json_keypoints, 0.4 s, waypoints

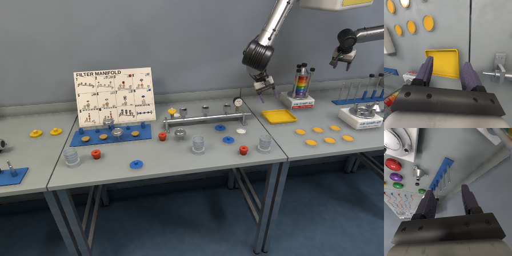R -10 -209 280, 9 -41 -91, 98 21 0, 53. L 121 206 159, -45 -18 -88, 62 65 -44, 58. Base. Camera -639 1252 732, 69 -50 -52, -59 -81 -1
{"right": {"points": [-20.3, -160.0, 388.3, -45.6, -217.1, 279.5, 26.2, -201.8, 279.5]}, "left": {"points": [174.6, 227.4, 263.8, 145.0, 231.4, 141.3, 97.0, 180.9, 175.9]}, "base": [0.0, 0.0, 0.000]}

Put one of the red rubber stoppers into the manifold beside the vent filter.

{"right": {"points": [-20.8, -159.1, 387.8, -46.1, -216.3, 279.0, 25.7, -200.9, 279.0]}, "left": {"points": [153.2, 300.1, 284.4, 125.7, 315.7, 162.3, 114.5, 240.8, 180.0]}, "base": [0.0, -0.6, 0.000]}
